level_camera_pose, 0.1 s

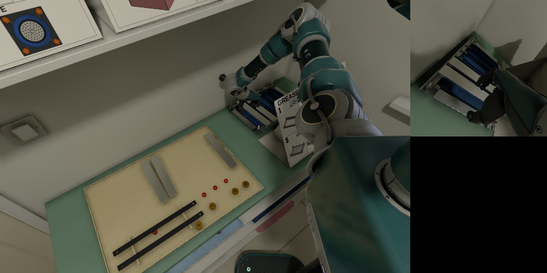R 157 720 784, 0 100 0, 82 0 57, 59, tips 15 9 124, 24 84 125, 6 83 125, -10 40 66, -22 39 59. Base. Camera 1649, -5 76 65, 100 7 0
R539680446500600500582500557059t500500500i500500500m500500500r500500500l500500500 B500500500

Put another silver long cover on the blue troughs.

R530680439500600500583500556043t500511500i500495500m500495500r500500499
